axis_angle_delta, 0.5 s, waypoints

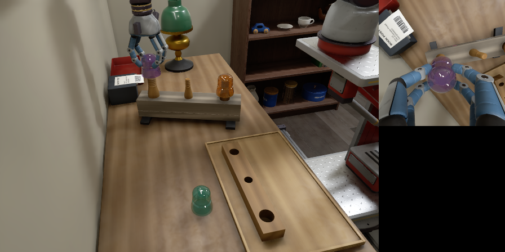R 859 -77 214, -1 0 -100, -85 52 1, 37, tips 19 -26 146, 18 27 145, -18 25 145, -18 -26 146. Base. Camera 896 782 566, -15 -79 -59, -98 21 -5

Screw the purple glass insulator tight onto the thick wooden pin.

position: 0.2 -0.5 -2.6; rotation: 0.00 -0.09 1.00 7.0; gripper: 2.3; thumb: -0.1 2.5 -1.0; index: 0.1 -3.7 -1.6; middle: 0.1 -3.4 -1.5; ring: 0.1 3.6 -1.6
base: 0.0 0.0 0.0
